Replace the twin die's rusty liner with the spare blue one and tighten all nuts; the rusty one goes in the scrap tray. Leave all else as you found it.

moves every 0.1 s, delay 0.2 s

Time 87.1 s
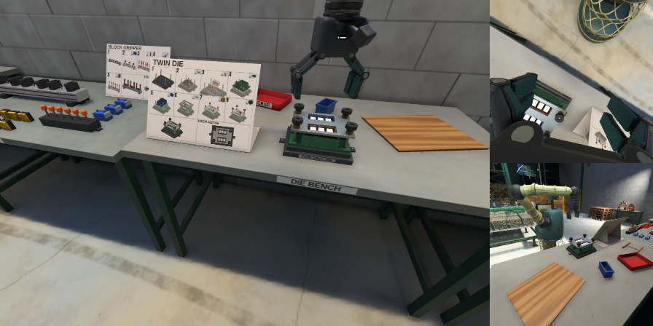C537 R545541372500600500400500501112e632488290

hold
R500498500
R500494500e500495500
R499489500e500489500
R499484500e500483500
R499480499e500480500
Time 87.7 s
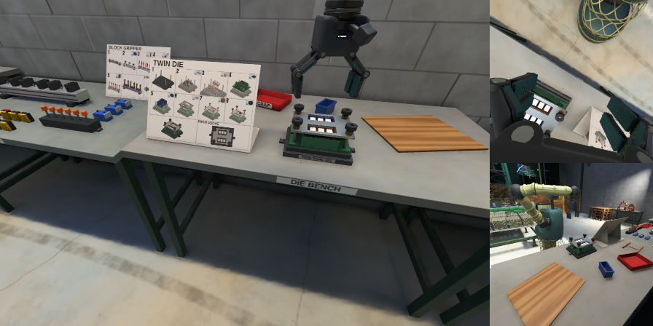C537 R545541372499600500400499501112e632488289

R500476499e500478499
R500474500e499477499
R499474500e499477499
R499477500e499478500
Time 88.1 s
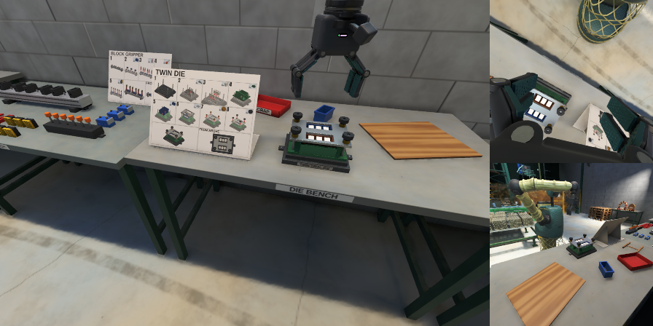C537 R545540372499600500400499501112e632487289

R500479500e500479500
R500481500e500480500
R499482500e500481500
R499482500e500481500
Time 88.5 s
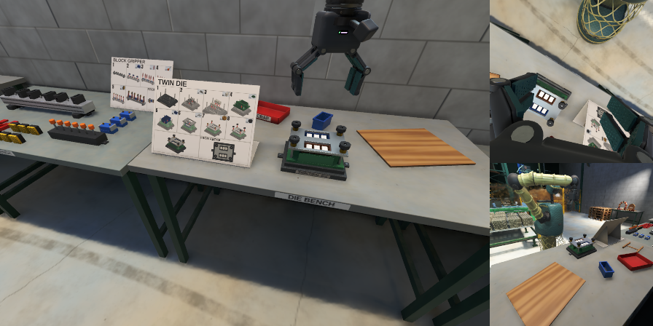C537 R545540372499600500400499501112e632488289

R500479499e500480500
R500479499e501480500
R499479500e500480500
R499481500e500480501
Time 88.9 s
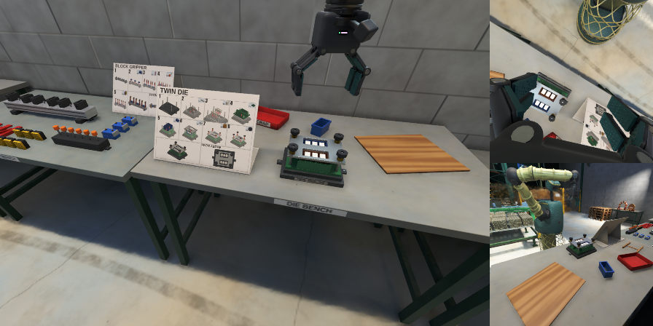C537 R545540371499600500400499501112e632487289

R499479500e500479500
R500480500e500479500
R500479500e500479500
R500479500e500479500
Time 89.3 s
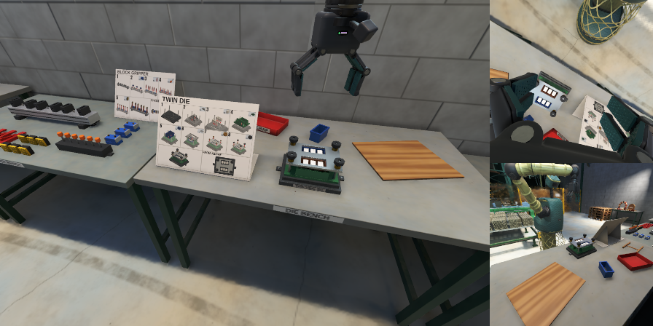C537 R545540372500600500400500501112e632488289

R499479500e500479500
R499479499e500479500
R499479499e500479500
R500481500e501480501
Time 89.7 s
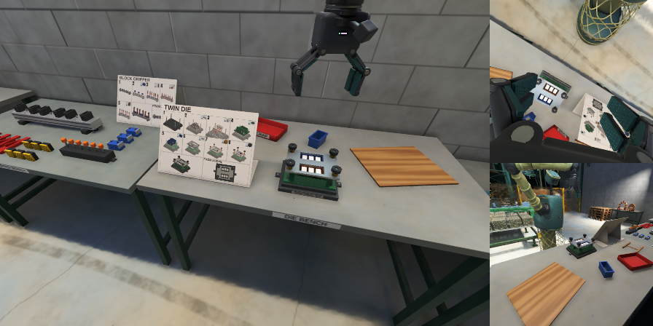C537 R545540372499600500400499501112e632488289

R500486500e502482502
R500492500e501488501
R499497500
hold
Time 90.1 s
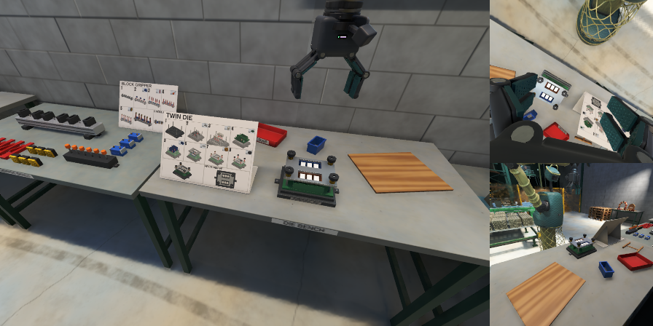C537 R545542371500600500400500501112e632488290

hold
hold
hold
R500499500 B501500499
B508500496
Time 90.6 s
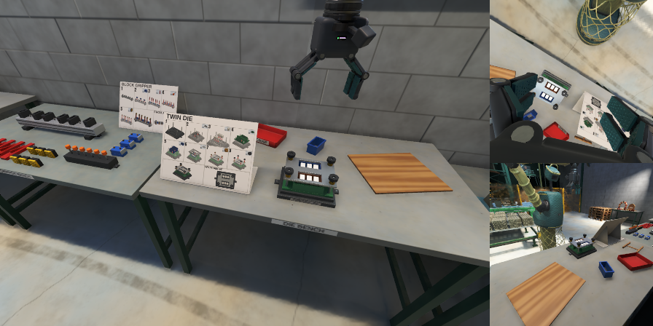C537 R545542372500600500400500501112e632488290

B520500490
B533500483
B544499477
B553499472
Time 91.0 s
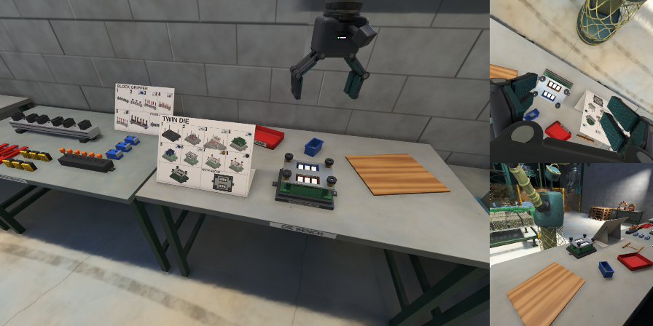C537 R545541372500600501400500501112e632488290

R501499500 B560498470
B562498468
B562498470
B558499472
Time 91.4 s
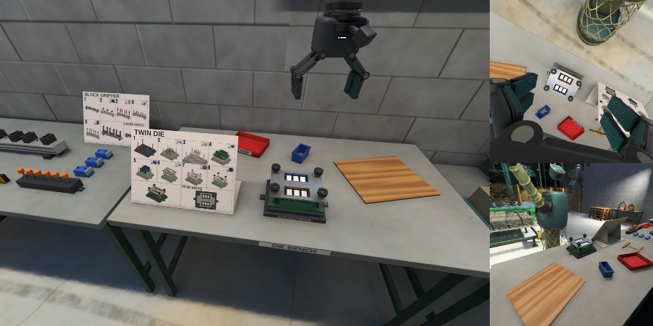C537 R545541372499600500400499501112e633488289

B550499475
B540499480
B528499486
R498499497 B514500493
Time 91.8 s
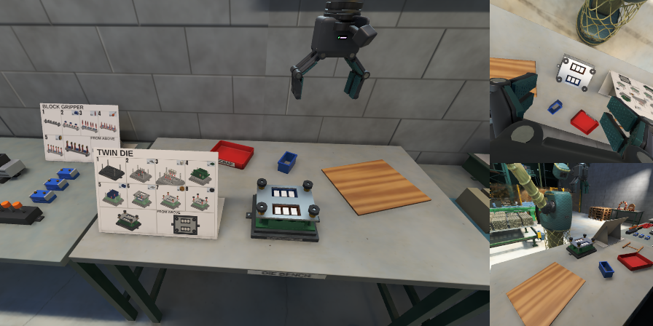C538 R545542372499600500400499501112e632488289

hold
R498498497
hold
hold
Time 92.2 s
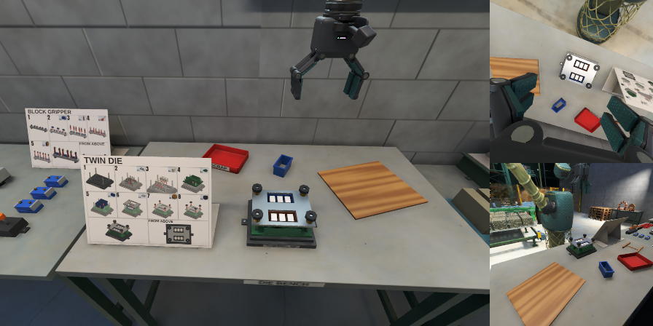C537 R545541372499600500400499501112e632488290

hold
hold
hold
hold
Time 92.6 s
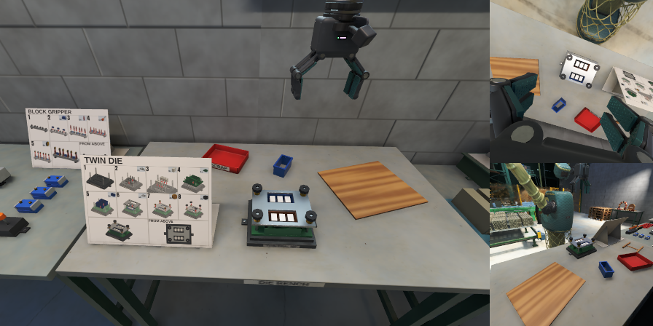C537 R545542372499600500400499501112e632488289

hold
R497505499500503500500
R494511498500508500494
R489521497500515500500
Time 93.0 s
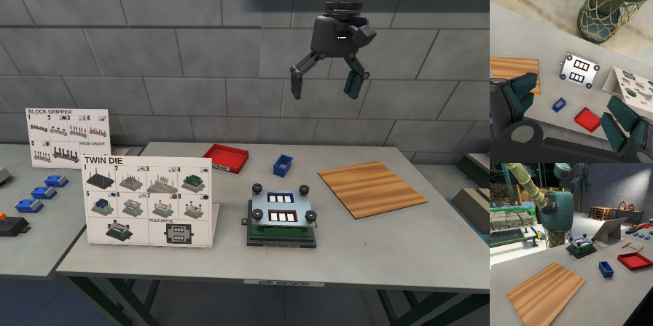C537 R544542371499600500400499502112e632487289

R484530496500522500488e489493503
R480540494500528500500e484490505
R477546494500532500493e479487507
R476547493500534500500e474486508
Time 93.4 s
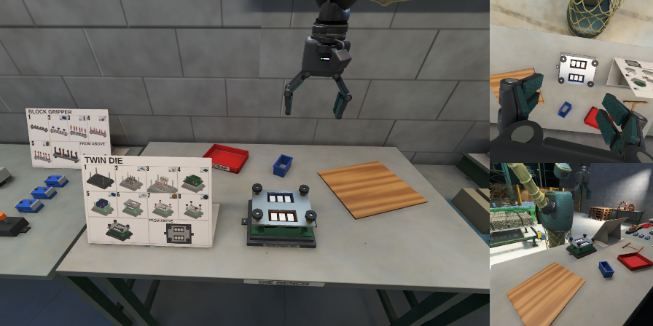C537 R537558370500600500408500539096e627484291

R476548493500535500494e470485509
R476548493500535500500e466485511
R475548493500534500493e462484512
R475549493501534500500e457485513
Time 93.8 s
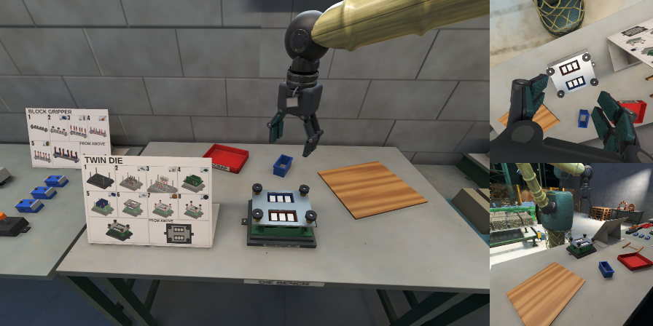C537 R527578367500600499439501579083e614477295

R476548493501534501495e454486514
R478544493501532501500e453488514
R480539495500529500500e454491513
R484531496500522500500e462495511
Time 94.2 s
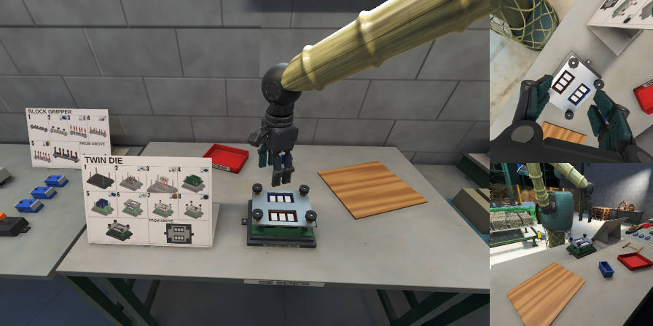C537 R518596365500600500478500598074e594471302

R489522497501515501497
R494513498501510501500
R497507498500506500500
R498503499500503500500
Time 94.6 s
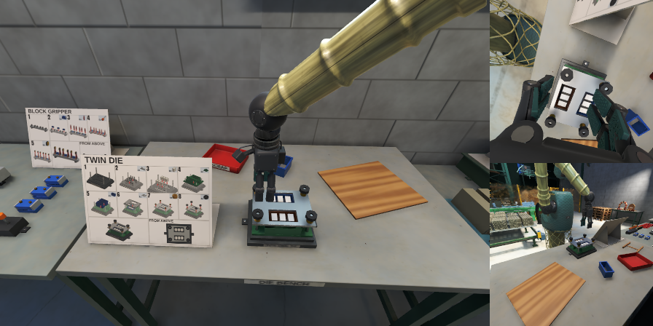C537 R513607364500600500505500600071e581469306

R498502500
hold
hold
hold
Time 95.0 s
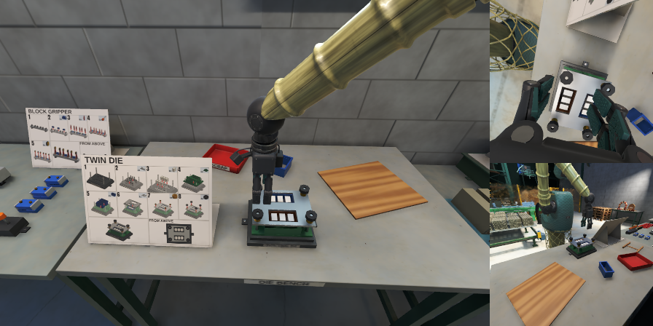C537 R512608364500600500507500600071e579469306

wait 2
R499507498500500500495
R498515496500500500485
R496524495e489506513
R495529494500500500491e486508516
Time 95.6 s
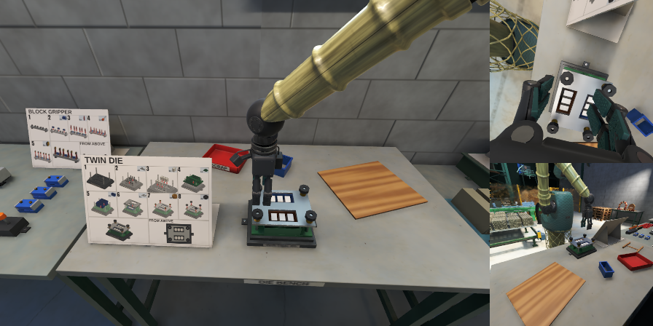C537 R512612363500600500507500600055e577470307

R496532493e481508517
R497531494500499500500e480508515
R498525496e484507513
R499516499500500500472e490505509
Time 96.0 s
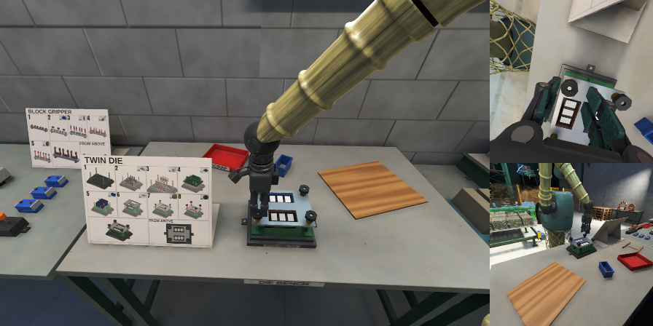C537 R510624360500600499506501600048e570473314

R500508499e495502504
Re499501501
hold
R500501500501496500500
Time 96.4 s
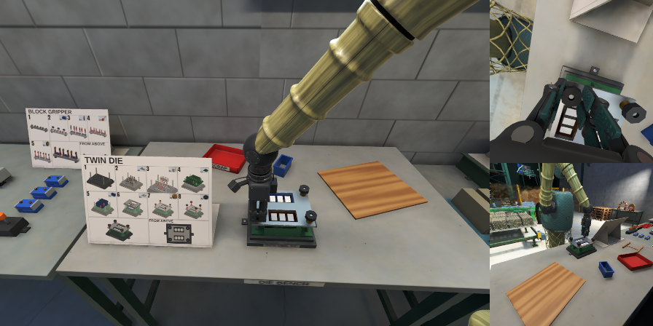C537 R510628360500600499506501600031e568475317

R500501500500476500500e517508507
R499501500500455500500e535518515
R500501500500445501500
R499501500499443501500e543527518
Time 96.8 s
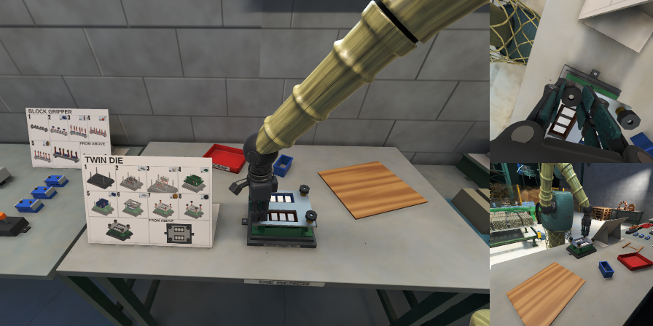C537 R510628360501600500463500593031e575478319

R499501500499442501500
R499501500499442501500e539531516
R499501500499443501500e536531515
R499501500499443501500e532530514
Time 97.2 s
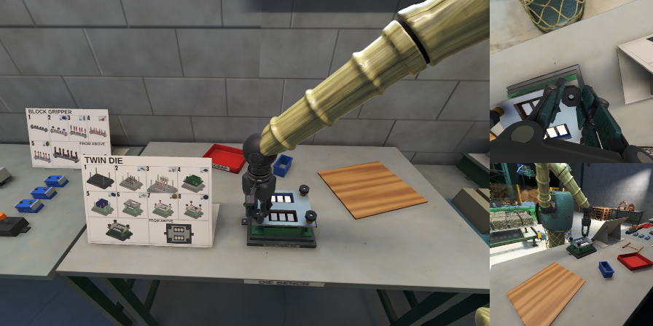C537 R510628360500600500406500534031e591489326

R499501500499444500500e528529513
R499501500499445500500
R499501500499445500500e521525510
R499501500499445501500
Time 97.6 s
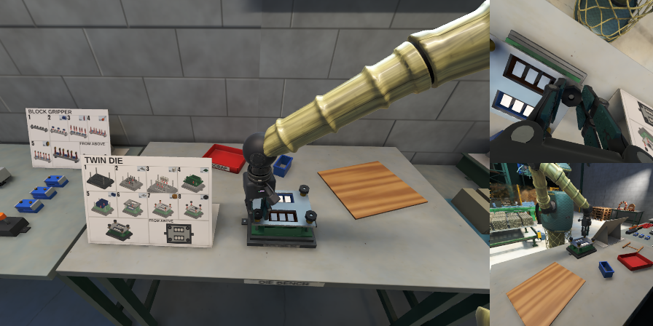C537 R510628360501600500407501464031e602500330

R499501500499445501500e518524508
R499501500499445501500e517524507
R499501500499445501500e516523507
R499501500499445500500e514522507
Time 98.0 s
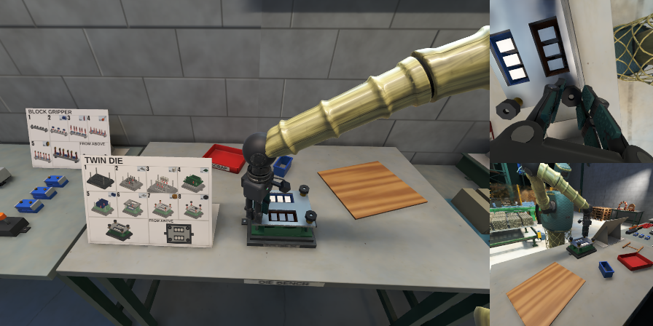C537 R510628360500600501472501404031e609509333

R499501500499446500500
R499501500499447500500e512520505
R499501500499447500500
R499501500499448500500e509518505
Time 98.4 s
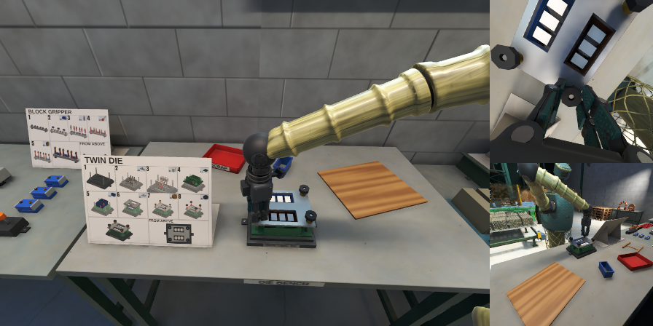C537 R510628360500600501540501408031e614517335

R499501500499448500500
R499501500499448500500e507516504
R499501500499447500500
R499501500499447500500e505515504
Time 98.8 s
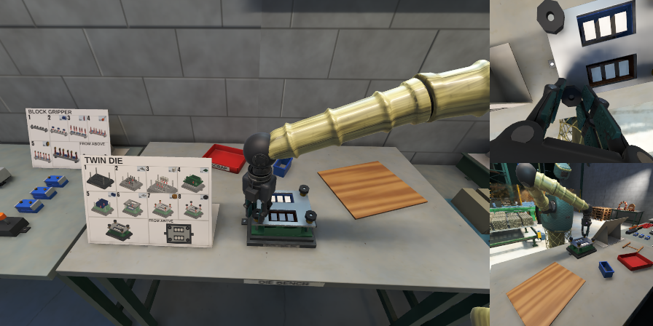C537 R510628360500600501596501471031e618523336

R499501500499448499500e505516505
R498501500499448499500
R498501500500448500500e503513504
R498501500500447500500
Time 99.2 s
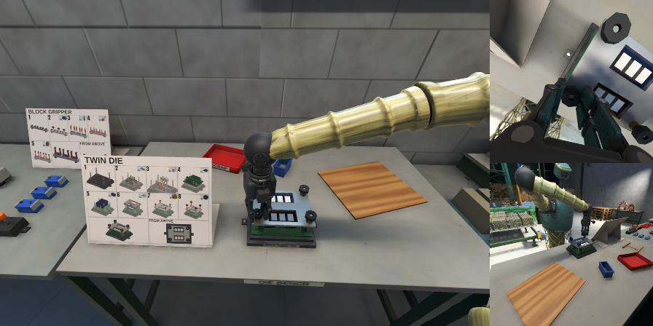C537 R510628360500600500593500537031e620529338

R498501500500447500500e504513503
R498501500500458500500
R498501500500478500500
R498501500500493500500
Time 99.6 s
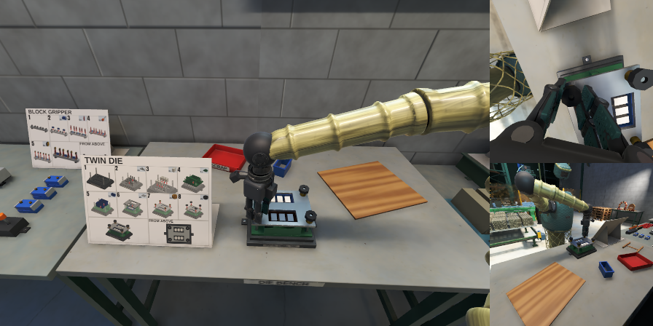C537 R510628360500600500543500590031e622533339

hold
hold
R498501500500500500514
hold
hold
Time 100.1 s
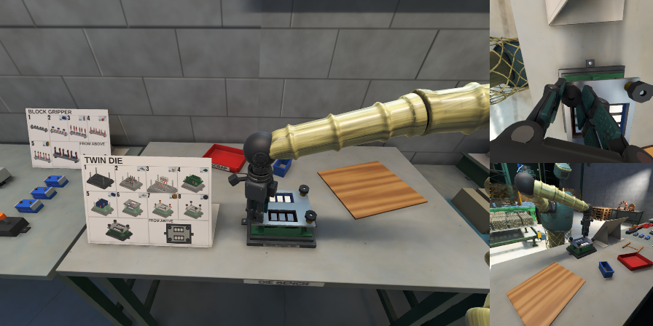C537 R510628360500600500541500591031e622534339

hold
R501499500500509500500
R501499500500530500500e499496499
R499499500500546500500
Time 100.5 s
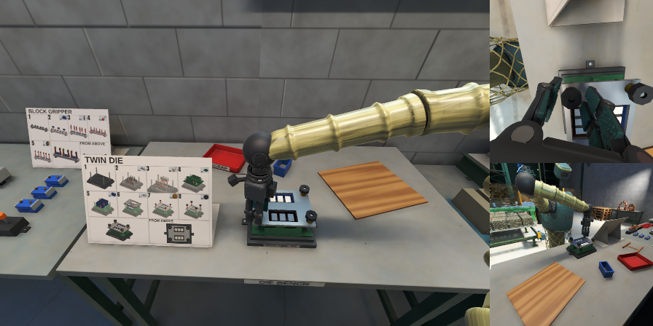C537 R510628360500600500545500589045e622533339

R499500500500551500500e496490498
R500500500500552500500
R500500500500552500500e496489497
R500499499500552500500e494490498
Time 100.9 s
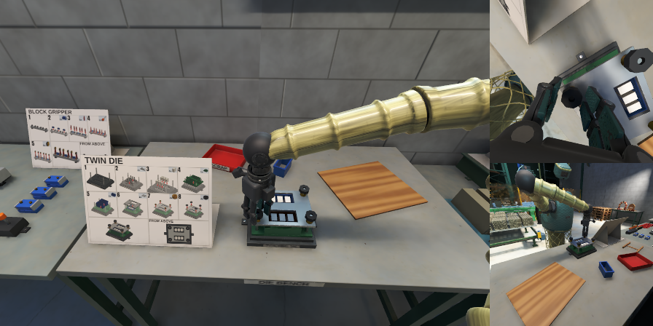C537 R510628360500600500593500537045e620529338

R500500499500552499500
R499499500500551499500e493486498
R499500500500552500500
R500500500501552500500e495486496
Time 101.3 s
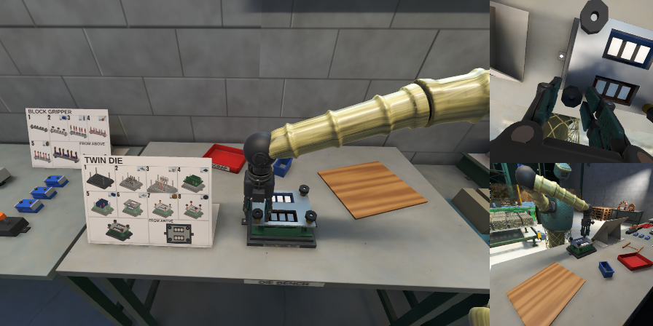C537 R510628360500600500592500461045e618524337

R500500500500552500500
R500499500500552500500e492485496
R500499500500552500500e492486496
R500500499500552499500e491486497
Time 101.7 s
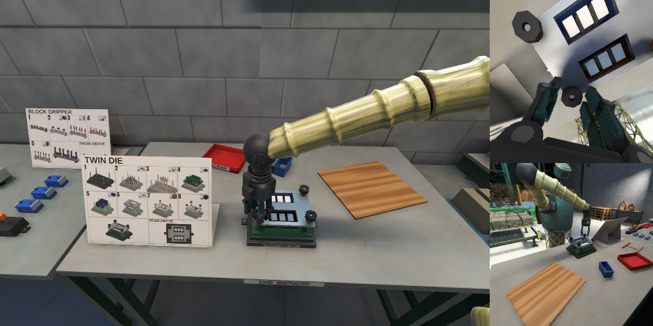C537 R510628360500600500539500408045e614517335

R500500499500553499500
R499500500500554500500e487481495
R499499500500554500500e488481494
R500500500500554500500e486481494
